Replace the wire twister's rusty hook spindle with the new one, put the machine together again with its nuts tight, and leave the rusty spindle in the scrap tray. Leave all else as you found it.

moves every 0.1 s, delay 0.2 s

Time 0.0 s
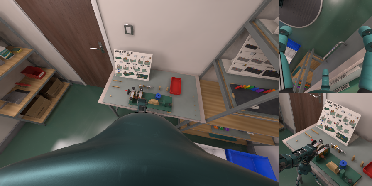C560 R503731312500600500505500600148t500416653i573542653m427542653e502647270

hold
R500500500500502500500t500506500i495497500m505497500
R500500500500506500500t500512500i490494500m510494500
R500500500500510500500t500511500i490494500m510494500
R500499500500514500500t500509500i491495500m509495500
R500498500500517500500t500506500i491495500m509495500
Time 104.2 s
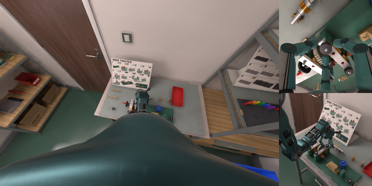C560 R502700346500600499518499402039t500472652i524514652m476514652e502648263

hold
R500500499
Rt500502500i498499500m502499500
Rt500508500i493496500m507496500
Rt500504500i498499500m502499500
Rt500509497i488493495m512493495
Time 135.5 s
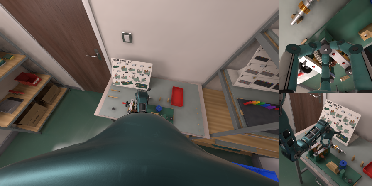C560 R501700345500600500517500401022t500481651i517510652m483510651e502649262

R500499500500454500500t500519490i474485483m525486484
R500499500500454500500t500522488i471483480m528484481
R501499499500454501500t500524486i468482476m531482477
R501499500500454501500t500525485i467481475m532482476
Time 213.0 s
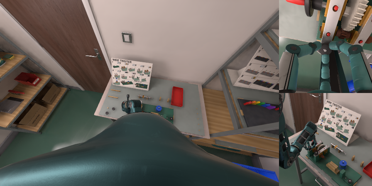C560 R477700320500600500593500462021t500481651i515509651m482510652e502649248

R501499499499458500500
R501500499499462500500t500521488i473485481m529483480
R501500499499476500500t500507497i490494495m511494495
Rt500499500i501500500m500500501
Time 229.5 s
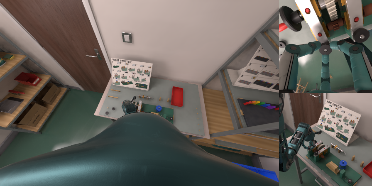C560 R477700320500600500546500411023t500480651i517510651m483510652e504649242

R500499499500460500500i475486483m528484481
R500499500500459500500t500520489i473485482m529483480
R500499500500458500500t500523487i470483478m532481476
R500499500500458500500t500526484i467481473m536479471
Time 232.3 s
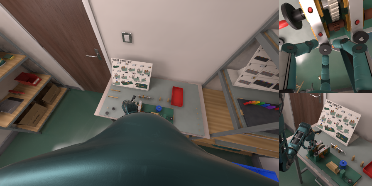C560 R477699321500600500549500413037t500473652i523513652m477513652e504649242

hold
Rt500502500i498499500m502499500
Rt500504500i496498500m504498500
Rt500504500
Rt500504500i496497500m504498500
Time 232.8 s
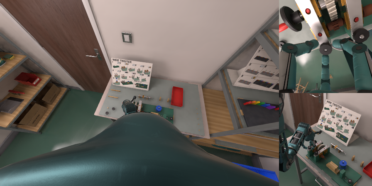C560 R477699320500600500545500411035t500474652i523513652m478513652e504649242

Rt500504500i496498500m504498500
Rt500504499i494497498m506497498
Rt500514493i482489489m519489489
Rt500522487i472484480m528484480
R500499500500497500500t500520489i474485483m526485482
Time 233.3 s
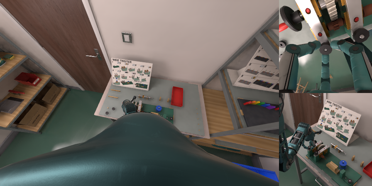C560 R477699320500600500545500411026t500479652i518511653m481511653e504649242

R501499499500483500500m527485482
R501499499500468500500t500520489i473485482m528484481
R501499499500460500500t500522488i471484480m531482478
R501499499500458500500t500525485i468482476m534480474
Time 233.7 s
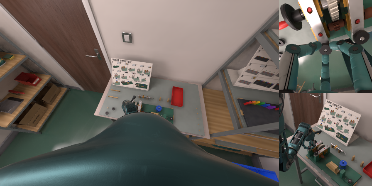C560 R477700320500600499554500416022t500481651i516509651m482510652e504649242

R501498499500458500500t500528483i466480472m536479470
R501498499500458500500
R501499499500457500500
R502498499499457500500t500527483
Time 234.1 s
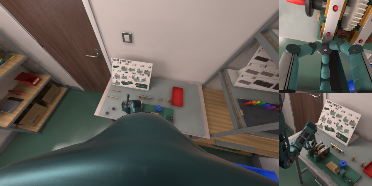C560 R477700320500600500592500462021t500481651i516509651m483510651e502649248

R502498499499458500500
R502499500499461500500i466481473m536479471
R502499500499475500500
hold
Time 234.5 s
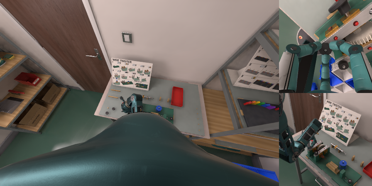C560 R477700320500600500597500524021t500482651i516509651m483510651e501649259

hold
Rt500521488i473485481m529483479
Rt500507497i490494495m511494495
Rt500499500i500500501m500500501
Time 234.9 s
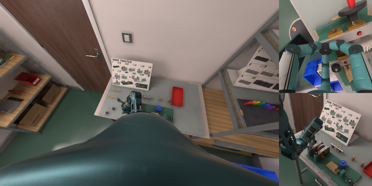C560 R477700320500600500590500544021t500481651i516509651m482510652e500648263

Rt500499500i501500500m499500500
Rt500499499i501501499m499501499
Rt500499499i501501499m499501499
Rt500498499i502501499m498501499
Ri502501500m498501500
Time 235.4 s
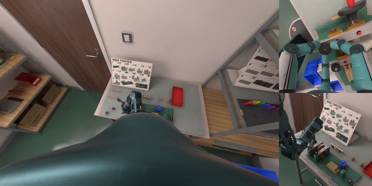C560 R477699320500600500590500544027t500478651i518510651m481511652e500648263

R500499499500503500500
R500500499500520500500
R500500500500539500500
R500500500500548500500t500499501i502501501m499501501
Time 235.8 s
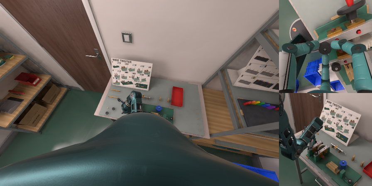C560 R477699320500600500592500539031t500476650i520511651m479512651e500648263

R500500499501549500500t500498502i503502501m498501501
R500500499501549499500t500498502
R500500499501549499500t500498501
R500500500501549500500
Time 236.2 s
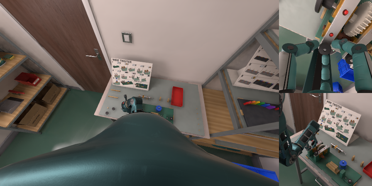C560 R477699320500600499595500470034t500475652i522513652m478513652e501649252

R500500500501546500500
R499500500501533500500
R499500500501519500500
R500500500500508500500
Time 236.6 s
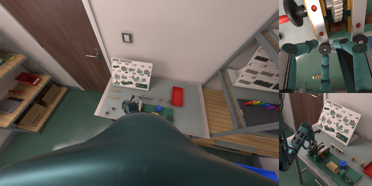C560 R477699320500600499555499416036t500473652i523513652m477513652e503649243

hold
hold
Rt500503500i499499500m502499500
Rt500505500i497498500m504498500
Rt500505500
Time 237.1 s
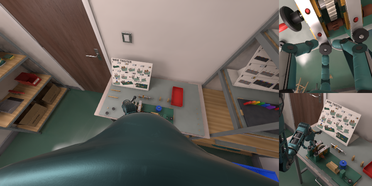C560 R477699320500600500545500411036t500473652i523513652m477513652e504649242

Rt500505500i497498500m504498500
Ri497498500m504498500
Rt500500499i497498501m501500500
Rt500507497i493496497m509495496
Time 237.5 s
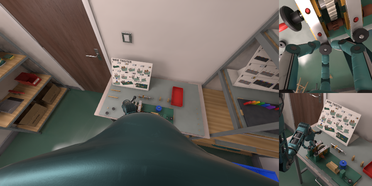C560 R477699320500600500545500411027t500479653i519511652m481511653e504649242

Rt500520490i478487486m524486485
R500500500500497500500t500523489i475486483m527484482
R500499500500483500500t500520490i479488486m524486484
R500499499500468500500t500518491i480488487m523486485
R501499499500460500500t500517491i481489488m523487486
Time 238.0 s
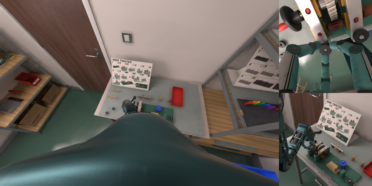C560 R477699320500600500547500412022t500481652i516509651m482510652e504649242

R501499499500458500500t500518491i480489488
R501499499500458500500t500520489i478487485m526485483
R501499499500458500500t500522488i475486483m528483481
R501499500499458500500t500523487i474485482m529483479
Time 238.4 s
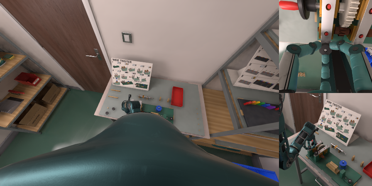C560 R477699320500600500586500448022t500481652i516509651m482510652e502649246

R501499500499458500500
R501499500499458500500
R501499500500461500500t500517491i480489488m523486486
R501499500500476500500t500506498i493496497m508495497
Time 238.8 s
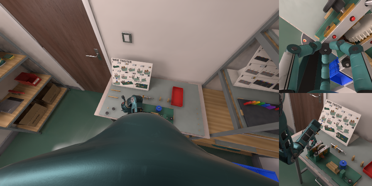C560 R476699320500600500600500508022t500481651i516509651m482510652e501649256

R502499500499491499500t500499500i501500500m499500500
Rt500499500
Rt500499499i501501499m499501499
R501500500t500499499i501501499m498501499
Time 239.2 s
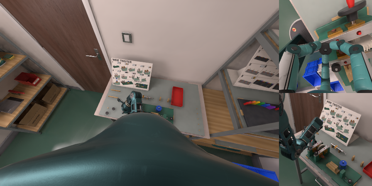C560 R476699320500600500590500544024t500480652i517510652m482511652e500648263

Rt500497500i503502500m497502500
Rt500497499
hold
Rt500499500
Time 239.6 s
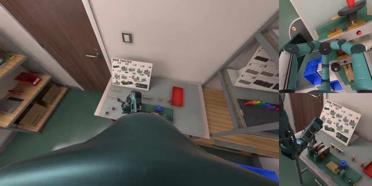C560 R477699320500600499590500544029t500477652i519511651m479512652e500648263

R500500500500504500500t500499501i502501501
R500500500500521500500t500499501m499501500
R500500500501538500500t500499501i502501501
R500500499501547500500
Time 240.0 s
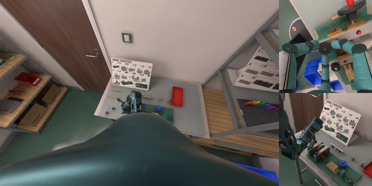C560 R477699320500600499591500542034t500475652i521512651m478513652e500648263

R501500499501549500500t500499500
R500500499500549500500
R500500499500549500500
R500500500501549499500
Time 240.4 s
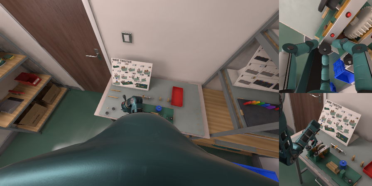C560 R477699320500600499598499480036t500473653i523513652m477513652e501649252

R499499500501546499500
R499499500501534500500
R499500500501519500500
R500500500501508500500
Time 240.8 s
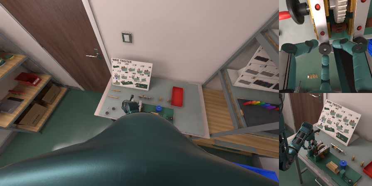C560 R477699320501600499560499420037t500473652i523513652m477513652e503649243

R500500500
hold
Rt500502500i498499500m502499500
Rt500504500i496498500m503498500
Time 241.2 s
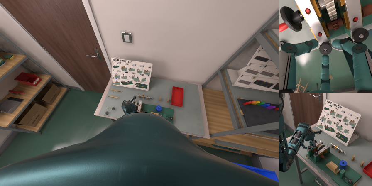C560 R477699320500600500545500411037t500473652i523513652m477513652e504649242

Rt500504500
Rt500504500i496498500m504498500
Rt500504500i496498500
Rt500504500m504498500
Rt500505498i493496496m507496497
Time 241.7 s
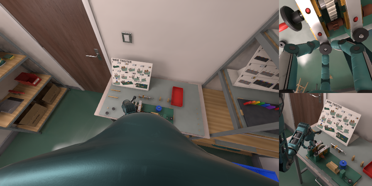C560 R477699320500600500545500411029t500477652i519511652m480512652e504649242

Rt500516492i479488487m521488488
R500500500500497500500t500521488i473484481m526485482
R500500500500483500500t500518490i476486485m523487485
R499500500499467500500
R500499500499460500500t500518490i476486484m525486484
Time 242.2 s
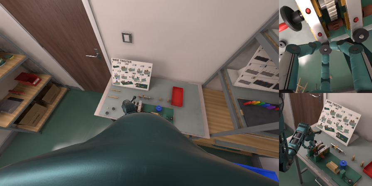C560 R477699320500600500547500412022t500481651i516509651m482510651e504649242

R500500500500459501500t500521489i473485482m527484482
R500500500500458501500t500524486i469483477m531482477
R500499500500458500500t500527484i466481473m534480473
R500500500500458500500t500528483i465480471m536480471
